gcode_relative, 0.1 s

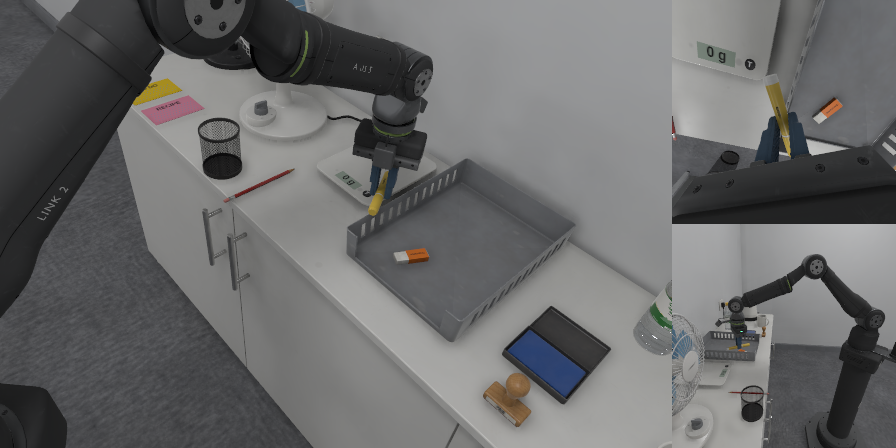R 475 535 103, -1 0 -100, 97 -26 -1, 15. Camera 393 -174 679, 1 73 -69, 100 6 7

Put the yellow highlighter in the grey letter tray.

G91 G1 X23.1 Y-1.5 Z-0.1 A0.1 B-0.1 C2.2 S0.3
